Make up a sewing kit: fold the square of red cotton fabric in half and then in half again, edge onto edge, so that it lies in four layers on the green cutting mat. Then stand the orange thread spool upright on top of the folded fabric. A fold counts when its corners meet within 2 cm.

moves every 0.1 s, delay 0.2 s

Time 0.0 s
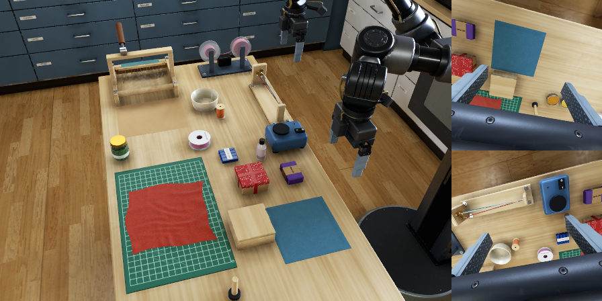C543 R551677550500600500527500404110e608611579 L570677423500600500527500404110e634620430

hold
R500502500 L500502500
R500506500e500507500 L500507500e500507500
R500513500e501514499 L500513500e500514501
R500520500e501520500 L500520500e500520500
R500525500e499523503 L500524500e500522495
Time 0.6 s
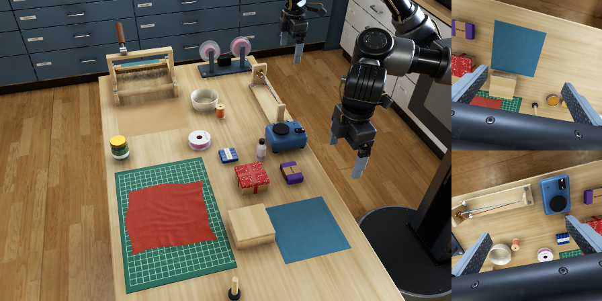C543 R551680550500600500527500404110e607614579 L570680423500600500527500404110e633622430

R500526500e498524504 L501527500e500523493
R500523500e499522502 L501523500e500522497
R501521500e500521500 L500521500e500521500
R501521500e500521500 L500520500e500521500
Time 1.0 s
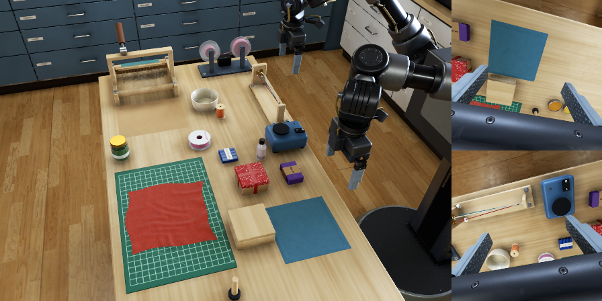C543 R551690550500600500527500404110e607624580 L570691423500600500527500404110e633632428

R500521500e500521500 L501521500e500521499
R500521500e500521500 L500521500e500521499
R500519500e501520499 L500520500e500520501
R500520500e500521500 L500520500e500521500
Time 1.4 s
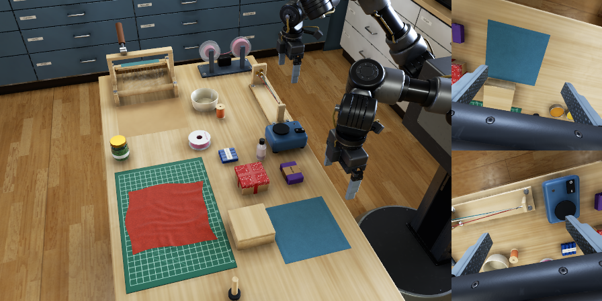C543 R551700550500600500527500404110e607632580 L570700423500600500527500404110e633641428

R500520500e500521500 L501519500e500520501
R501521500e500521500 L500521500e500521500
R501520500e501521499 L500521500e500521501
R500519500e501520498 L500519500e500521503
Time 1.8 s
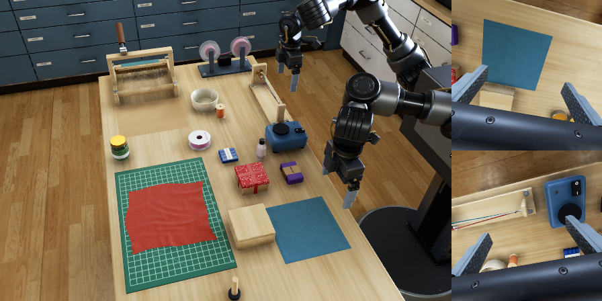C543 R551708550500600500527500404110e607641580 L570708423500600500527500404110e633649428

R500516500e502519496 L500515500e501520507
R500510500e502513496 L500510500e501514506
L501504500
hold
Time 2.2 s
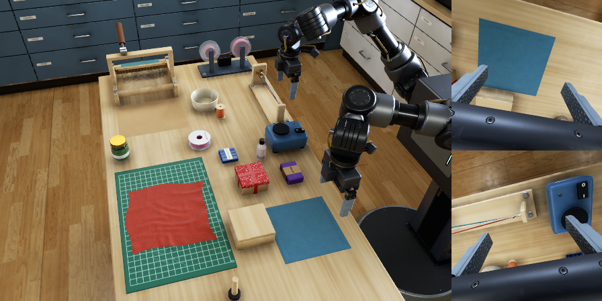C543 R551715550500600500527500404110e608648579 L570715423500600500527500404110e634657430

hold
hold
hold
R498500498500497501460 L499500500500503501460
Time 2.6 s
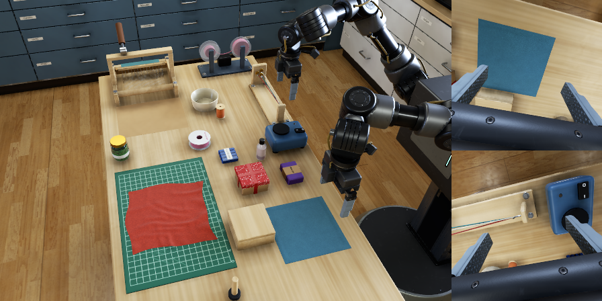C543 R551715550500600500527500404110e608648579 L570715423500600500527500404110e634657430

R496500496500492502460 L498500501500507502460
R492500492500486503460e502497495 L495500502499513503460e508492494
R488500489499481504500 L492501503498520504460e510490494
R483500486499475506460 L491501504497526505460e510491493
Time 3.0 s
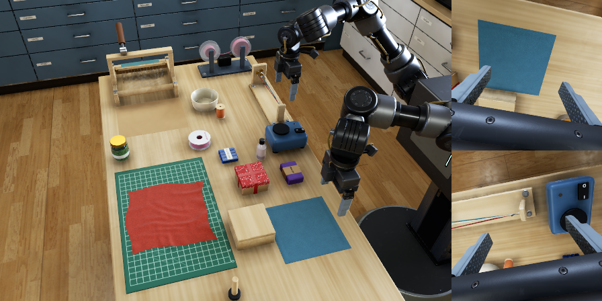C543 R549715548498600500537500407096e608648578 L569715424498600500517500401087e635656428

R480501484500470507460 L489501505497530506460
R477501481501465509460e492506493 L486501506496534507462
R474501478502462510464e489509493 L484501506494538508500e502499491
R471501475503459511500e486512492 L482501507492541508500e499503491
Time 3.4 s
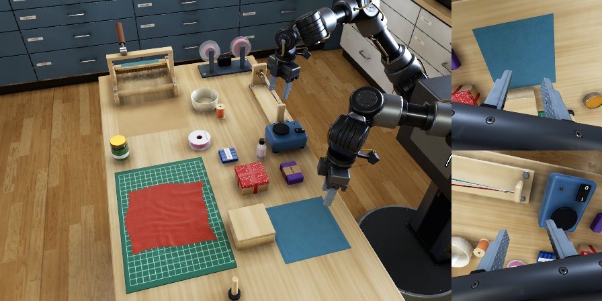C543 R541715541489599497572506431041e607649574 L565715426489599497475495403030e639653426

R470501474504459512500e486513491 L481502508491542508500e497505491
R469501472505458513500e486514489 L480502508490543508500e497506491
R468500471506458514500e486515488 L481502508489543508500e496506492
R468499470507458515500e485515487 L481501509487542508500e497504494
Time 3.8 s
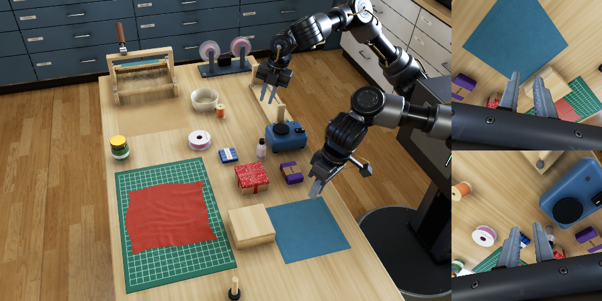C543 R527715529475596490596525491020e601654569 L556716429474596495421476443021e638655422

R470500471508460515500e486515487 L481501509486539508500e498503496
R471500471509463515500e488515486 L481500510486537507500e498503497
R473500471509466515500e490514485 L483501510486535507500e498502498
R473501470509468516500e490514486 L483501509486533507500e498503497
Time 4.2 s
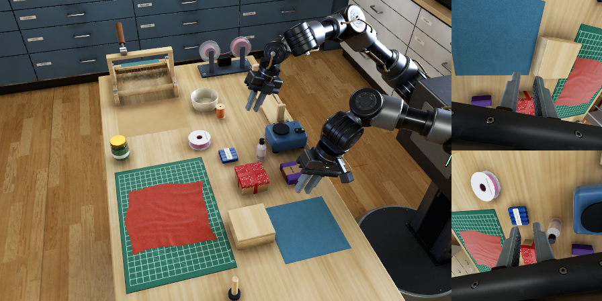C543 R516715518463592484582540540020e595661563 L549716433463593495408463492021e637656421

R473503468510468517500e491513487 L484501509485533507500e498503497
R473507466511468518500e491515487 L483502510484533507500e498503498
R473509465512468520500e491516488 L483503511483533507500e497504497
R473512463513469521500e490519487 L484504511482533508500e497504498
